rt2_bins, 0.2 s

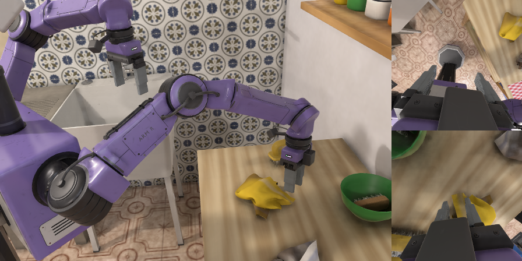R 578 -442 60, -14 -6 -99, -99 -3 15, 39. L 355 -53 357, 0 0 -100, 0 -100 0, 94. Camera -105 -764 684, 60 62 -51, 68 -73 -8

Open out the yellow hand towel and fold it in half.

0 128 128 128 128 128 128 149 128 128 128 128 128 128 0
